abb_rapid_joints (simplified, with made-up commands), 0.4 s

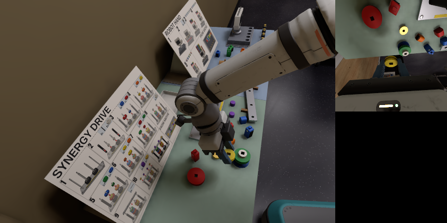R joints 12 38 92 2 76 4, 539 -93 124, -42 12 -90, -29 -96 1, 34. Torso joints 471. Camera 621 206 638, 15 -66 -73, -99 -9 -12
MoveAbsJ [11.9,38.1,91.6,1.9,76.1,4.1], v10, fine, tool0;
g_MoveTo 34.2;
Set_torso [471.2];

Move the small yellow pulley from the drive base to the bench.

MoveAbsJ [9.1,44.5,96.0,3.6,65.1,5.4], v300, fine, tool0;
g_MoveTo 0.0;
